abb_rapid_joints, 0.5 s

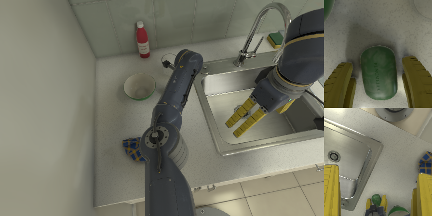R joints 103 35 -85 126 -112 115 -131, 429 -124 296, 0 0 -100, -9 100 0, 110. L joints 72 -11 -77 32 83 -95 -79, 769 -60 11, 21 11 -97, 47 -88 0, 77. Camera 319 165 719, 48 -16 -86, -38 -92 -4
T_ROB_R: MoveAbsJ [102.7,35.3,-84.6,126.3,-112.2,115.1,-131.1], vmax, fine, tool0;
T_ROB_R: g_MoveTo 110.1;
T_ROB_L: MoveAbsJ [72.4,-11.0,-77.3,32.5,83.2,-95.4,-78.6], vmax, fine, tool0;
T_ROB_L: g_MoveTo 76.9;

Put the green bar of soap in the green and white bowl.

T_ROB_L: g_MoveTo 40.1;
